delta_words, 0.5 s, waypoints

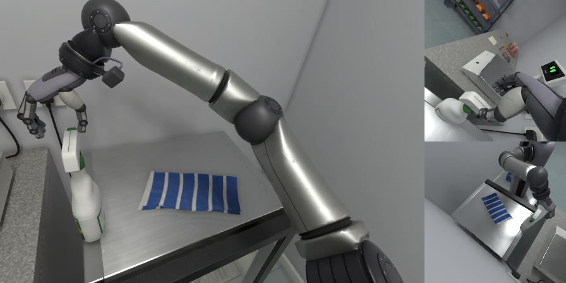R -237 250 328, -1 100 -1, -92 -1 -40, 49, tips 13 9 104, 18 70 105, 3 70 105, -10 71 102. Camera 1433, 9 58 81, 99 -15 0

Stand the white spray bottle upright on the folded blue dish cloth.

R right 2 down 39 tipaway 0t500500500i500501500m500500500r500500500
